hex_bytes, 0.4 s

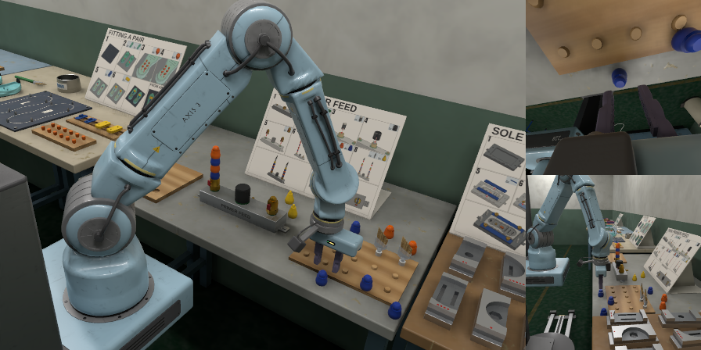R 166 600 750, 0 100 0, 84 1 -55, 32. Base. Camera 662, 3 47 88, 100 -7 0

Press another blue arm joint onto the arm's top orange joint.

80B8048E38008008008D1800800800
